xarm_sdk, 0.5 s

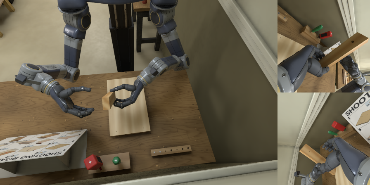R 514 -146 332, 0 100 0, 88 0 -48, 60, tips 15 9 124, 21 84 125, 4 84 125, -12 85 121, -28 87 109. L 473 -62 262, 0 -100 0, -86 0 51, 33, tips 15 -23 124, 20 -71 126, 3 -71 125, -12 -70 121, -27 -66 109. Base. Camera 750 2 819, -45 7 -89, 11 99 2
right.set_servo_cartesian([513.6, -145.6, 331.6, -89.8, -61.6, -0.2])
right.set_gripper_position(532)
right.move_thumb(14.8, 9.2, 123.9)
right.move_index(21.3, 84.3, 125.1)
right.move_middle(4.1, 84.2, 125.1)
right.move_ring(-12.4, 84.6, 121.3)
right.move_little(-27.7, 86.7, 109.4)
left.set_servo_cartesian([473.0, -61.8, 262.3, 89.9, -59.2, -0.1])
left.set_gripper_position(294)
left.move_thumb(15.1, -22.8, 124.1)
left.move_index(19.9, -71.3, 125.7)
left.move_middle(3.3, -70.8, 125.4)
left.move_ring(-12.5, -70.4, 121.3)
left.move_little(-27.2, -66.0, 109.3)
base.move(0.0, 0.0, 0.0)

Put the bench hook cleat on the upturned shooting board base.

right.set_servo_cartesian([519.2, -146.2, 329.1, -89.7, -61.4, -0.2])
right.move_thumb(14.9, 8.4, 123.4)
right.move_middle(4.1, 84.1, 125.1)
right.move_ring(-12.4, 84.7, 121.2)
right.move_little(-27.6, 86.6, 109.4)
left.set_servo_cartesian([478.3, -62.2, 260.2, 90.0, -59.1, -0.2])
left.set_gripper_position(163)
left.move_thumb(16.5, -66.3, 104.6)
left.move_index(19.9, -42.5, 115.6)
left.move_middle(4.1, -56.0, 120.9)
left.move_ring(-12.3, -65.0, 119.8)
left.move_little(-27.9, -66.4, 109.3)
base.move(80.7, -2.1, -0.1)
